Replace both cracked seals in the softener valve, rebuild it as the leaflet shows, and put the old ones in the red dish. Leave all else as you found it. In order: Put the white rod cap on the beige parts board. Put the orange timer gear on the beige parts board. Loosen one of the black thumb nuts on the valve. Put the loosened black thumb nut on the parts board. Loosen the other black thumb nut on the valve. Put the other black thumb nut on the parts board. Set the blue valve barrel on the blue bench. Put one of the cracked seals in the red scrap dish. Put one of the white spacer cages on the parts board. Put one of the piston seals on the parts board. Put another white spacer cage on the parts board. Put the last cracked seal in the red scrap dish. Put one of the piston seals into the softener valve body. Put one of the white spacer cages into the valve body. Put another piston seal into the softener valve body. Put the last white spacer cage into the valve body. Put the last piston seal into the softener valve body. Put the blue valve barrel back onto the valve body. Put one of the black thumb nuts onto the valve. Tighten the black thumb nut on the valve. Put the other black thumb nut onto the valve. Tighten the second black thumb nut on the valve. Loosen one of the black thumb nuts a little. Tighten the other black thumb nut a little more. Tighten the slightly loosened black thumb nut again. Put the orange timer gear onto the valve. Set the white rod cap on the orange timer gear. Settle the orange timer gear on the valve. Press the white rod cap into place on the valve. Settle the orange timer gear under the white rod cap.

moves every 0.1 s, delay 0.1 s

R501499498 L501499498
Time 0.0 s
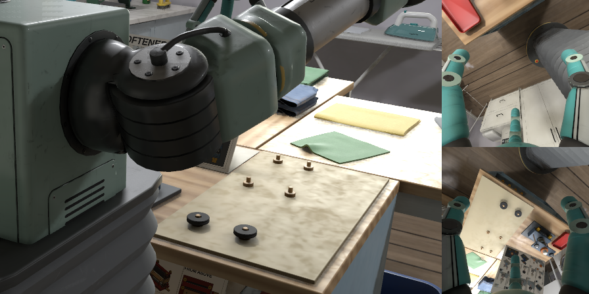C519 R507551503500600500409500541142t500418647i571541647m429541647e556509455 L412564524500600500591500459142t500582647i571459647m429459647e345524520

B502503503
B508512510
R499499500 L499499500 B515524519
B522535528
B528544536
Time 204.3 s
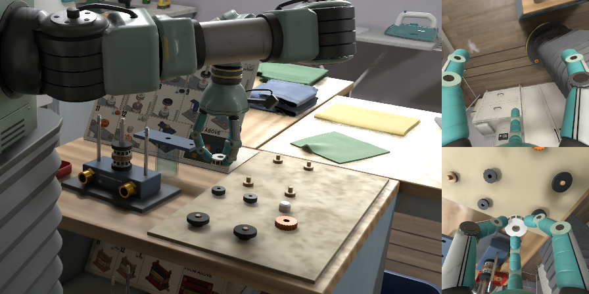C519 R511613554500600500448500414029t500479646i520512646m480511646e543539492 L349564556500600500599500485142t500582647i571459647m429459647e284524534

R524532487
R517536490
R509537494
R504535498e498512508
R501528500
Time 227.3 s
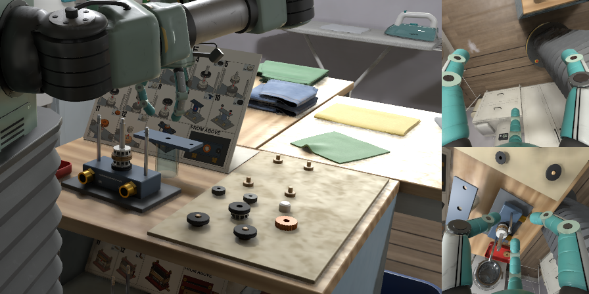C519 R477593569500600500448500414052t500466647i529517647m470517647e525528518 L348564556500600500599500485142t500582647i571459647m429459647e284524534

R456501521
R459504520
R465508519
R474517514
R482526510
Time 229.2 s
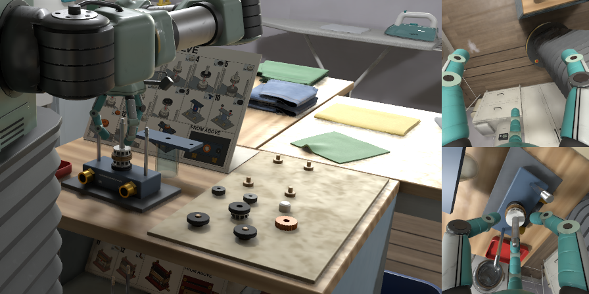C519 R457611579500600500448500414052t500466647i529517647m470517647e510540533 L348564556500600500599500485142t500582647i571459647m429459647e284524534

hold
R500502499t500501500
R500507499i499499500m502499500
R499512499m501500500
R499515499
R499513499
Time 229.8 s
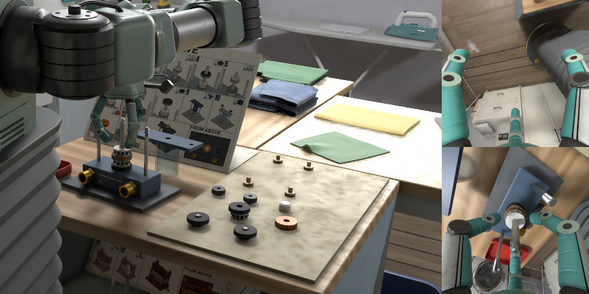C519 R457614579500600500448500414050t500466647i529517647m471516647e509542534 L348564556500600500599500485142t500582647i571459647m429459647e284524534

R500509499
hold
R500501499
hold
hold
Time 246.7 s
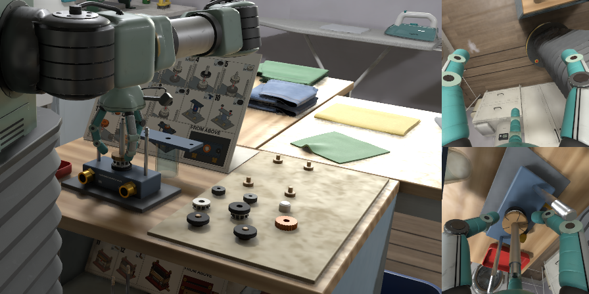C519 R457620579500600500448500414057t500463646i532518646m468518646e509545534 L348564556500600500599500485142t500582647i571459647m429459647e284524534

R501504499
R501503499
hold
hold
hold
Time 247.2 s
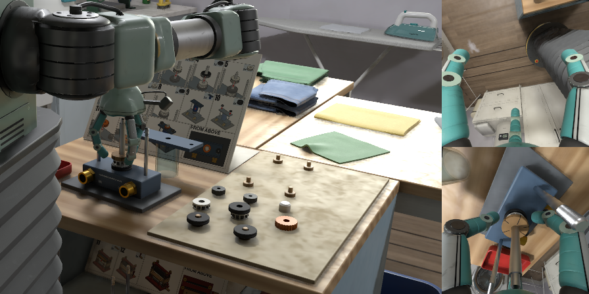C519 R457621579500600500448500414057t500463646i532518646m468518646e509547534 L348564556500600500599500485142t500582647i571459647m429459647e284524534

Rt500503500i497498500m503498500
Rt500504500i496498500m504498500
Rt500504500i496498500m504498500
Rt500504500i496498500m504498500
Rt500504500i496498500m504498500
Rt500504500i496498500m504498500
Rt500504500i496498500m504498500
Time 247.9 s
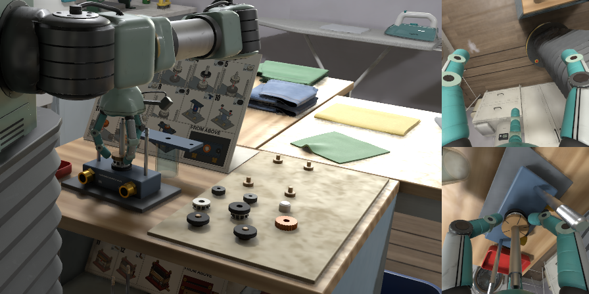C519 R457621579500600500448500414044t500470646i526515646m474515646e509547534 L348564556500600500599500485142t500582647i571459647m429459647e284524534

Rt500504500i496498500m504498500
Rt500500501i499499500m501499500
Rt500504499i494496498m506496498
Rt500508497i489494495m511493495
Rt500511496i486492494m514492494
Rt500510496
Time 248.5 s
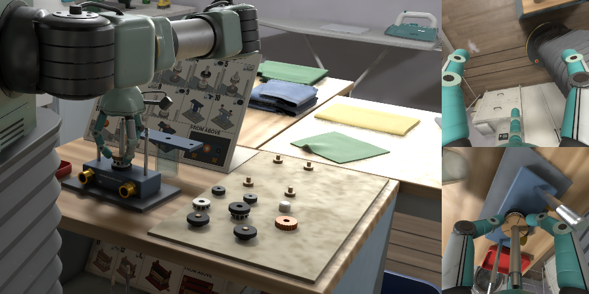C519 R457621579500600500448500414038t500473646i523513646m477513646e509547534 L348564556500600500599500485142t500582647i571459647m429459647e284524534

Ri487493495
R500498499
R500497499
R500496499
R501495499
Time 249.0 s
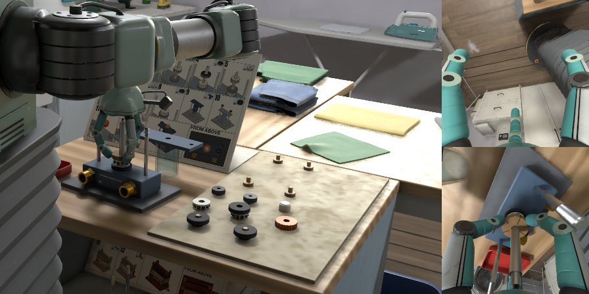C519 R457621579500600500448500414038t500474646i523513646m477513646e509546534 L348564556500600500599500485142t500582647i571459647m429459647e284524534

R501494498
R501493498
R501492498
R500492498
R500492498
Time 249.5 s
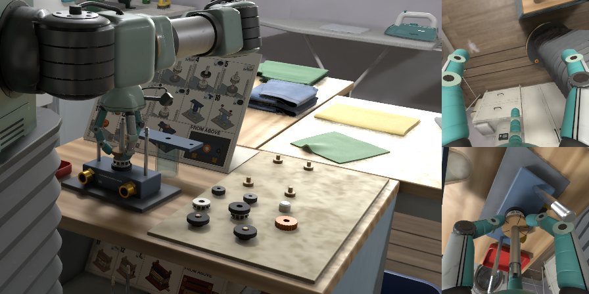C519 R457619579500600500448500414038t500474646i523513646m477513646e510545534 L348564556500600500599500485142t500582647i571459647m429459647e284524534

R500492499
R501491499
R501491499
R500492498
R500492499
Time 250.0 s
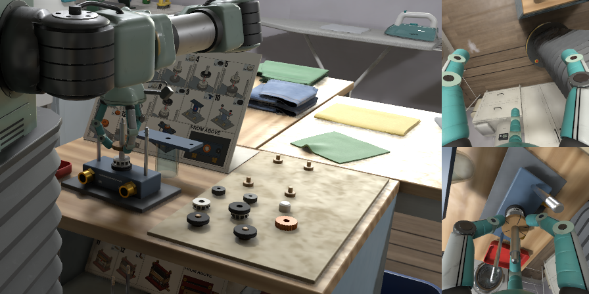C519 R457615579500600500448500414038t500474646i523513646m477513646e510543534 L348564556500600500599500485142t500582647i571459647m429459647e284524534

R501492499
R501492499
R500492499
R500492499
R500492499i487494495m514494495
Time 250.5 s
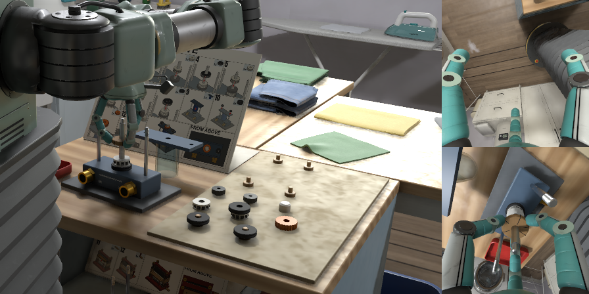C519 R457612579500600500448500414038t500474646i523513646m477513646e510541533 L348564556500600500599500485142t500582647i571459647m429459647e284524534

R500492499
R500492499
R501492499
R501492498
R502492498
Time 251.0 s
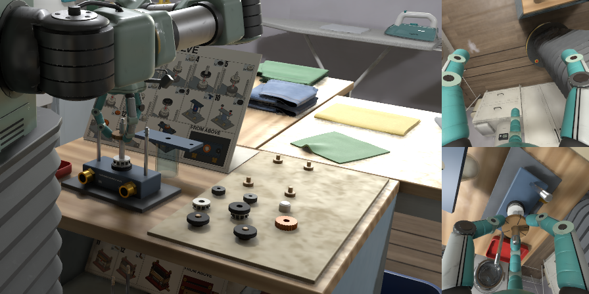C519 R457610579500600500448500414038t500474646i523513646m477514646e510539533 L348564556500600500599500485142t500582647i571459647m429459647e284524534

R501492498
R501492498
R501492498
R501492499
R500492499
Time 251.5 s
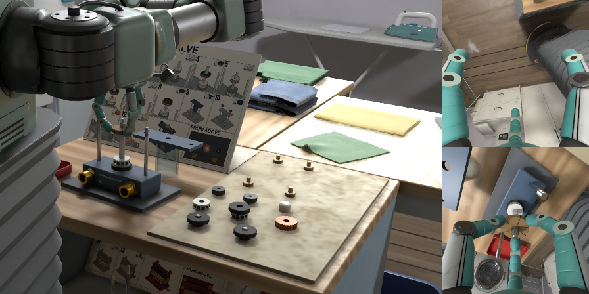C519 R457606579500600500448500414038t500474646i523514646m477514646e510537533 L348564556500600500599500485142t500582647i571459647m429459647e284524534

R500491499
R500491498
R500492498
R501493498
R500492499
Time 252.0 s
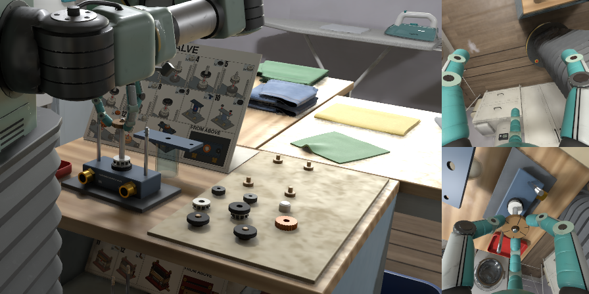C519 R457603579500600500448500414038t500474646i523514646m477514646e510535533 L348564556500600500599500485142t500582647i571459647m429459647e284524534

R500492499
R500491499
R500492499
R500492499
R500492499
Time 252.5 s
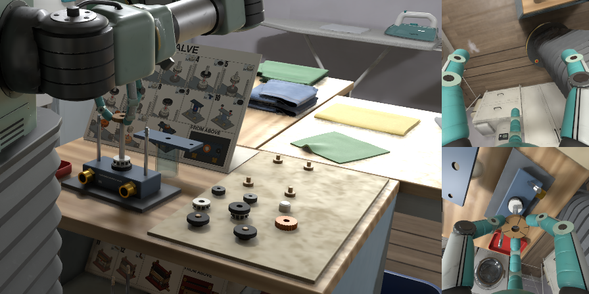C519 R457600579500600500448500414038t500474646i523514646m477514646e510533533 L348564556500600500599500485142t500582647i571459647m429459647e284524534

R501492498
R501492498
R501492498
R500492499
hold
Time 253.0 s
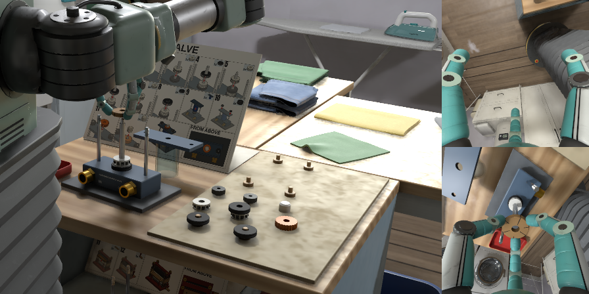C519 R457597579500600500448500414038t500474646i523514646m477514646e510531532 L348564556500600500599500485142t500582647i571459647m429459647e284524534

hold
hold
R493498501
R483497503
R470495506
R463495509
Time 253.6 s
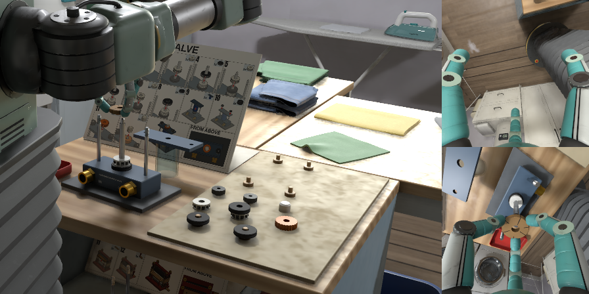C519 R453596580500600500448500414038t500474646i523514646m477514646e506531535 L348564556500600500599500485142t500582647i571459647m429459647e284524534

R459496510m515494494
R459498510
R460502510
R461506510
R463513510
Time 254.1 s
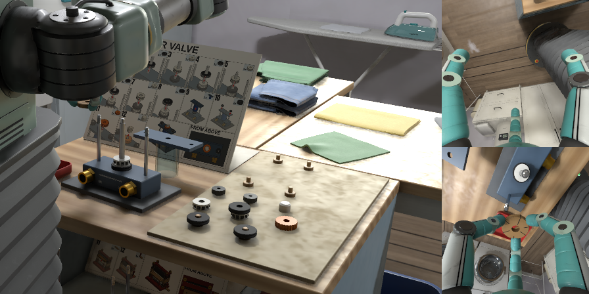C519 R434596584500600500448500414038t500474646i523514646m477514646e490531543 L348564556500600500599500485142t500582647i571459647m429459647e284524534

R465518511
R467524511
R468528511
R470531510
R473532509
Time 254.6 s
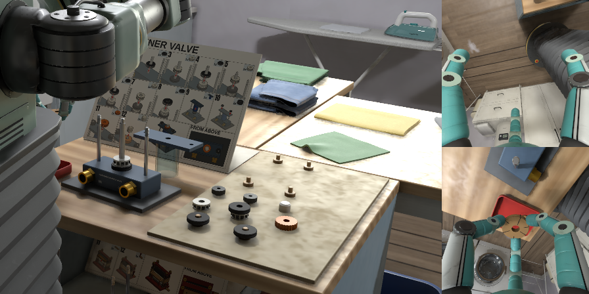C519 R418606589500600500448500414038t500474646i523514646m477514646e474539548 L348564556500600500599500485142t500582647i571459647m429459647e285524534

R478533508
R483536506
R489539504t500508497i486495495m514493494
R493540501
R497538500
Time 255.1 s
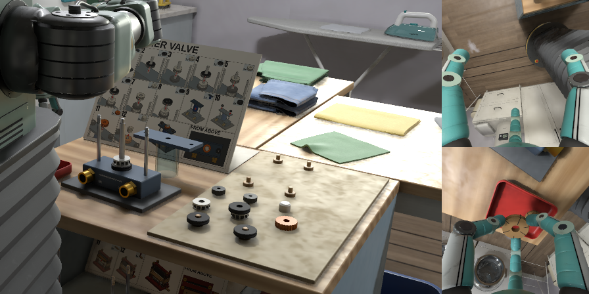C519 R409623592500600500448500414038t500474646i523514646m477514646e464551549 L348564556500600500599500485142t500582647i571459647m429459647e285524534

R499534499
R500527499
R500519499
R500510499
hold
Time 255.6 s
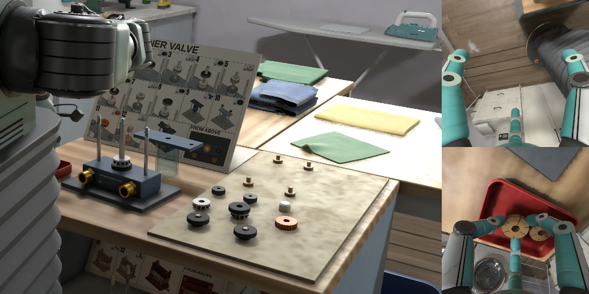C519 R408636592500600500448500414038t500474646i523514646m477514646e461559549 L348564556500600500599500485142t500582647i571459647m429459647e285524534

hold
hold
Rt500506498i490496496m511495496
Rt500502499i496498499m504498499
Rt500499500i501500500m499500500
Rt500498500i502501500m498501500
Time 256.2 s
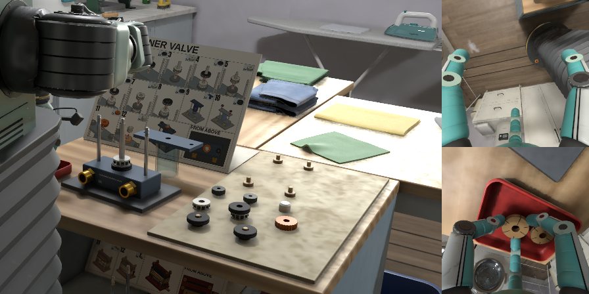C519 R408637592500600500448500414040t500473646i524514647m476514647e461559549 L348564556500600500599500485142t500582647i571459647m429459647e285524534

Rt500497500i502502500m498502500
hold
Ri501501500m499501500
Rt500499500i501500500m499500500
Rt500499501i501500500m499500500
Rt500498501i501500500m499500500
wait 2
R501488498
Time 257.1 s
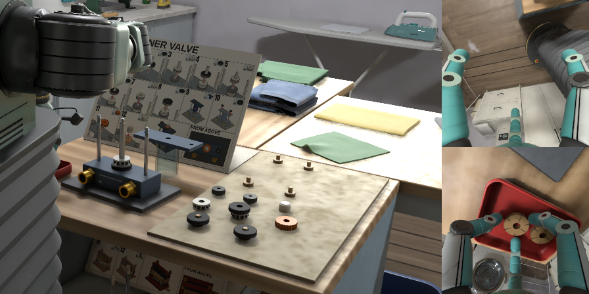C519 R408637592500600500448500414047t500468647i527516647m473516647e461559549 L348564556500600500599500485142t500582647i571459647m429459647e285524534

R501476498
R502461497
R503454495i501500500m499500500
R507451490
R510453484t500499500i501501500
